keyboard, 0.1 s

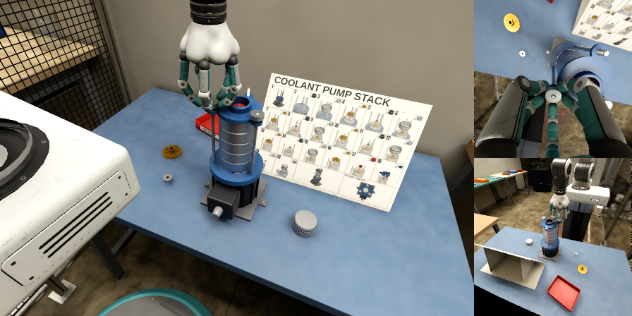R -43 270 470, 0 100 0, 47 0 -88, 33, tips 0 -24 147, 23 -7 146, 14 20 147, -15 19 147, -24 -8 147. Base. Camera 584, 2 68 73, 100 -3 0

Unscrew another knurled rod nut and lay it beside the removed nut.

> e11 x1
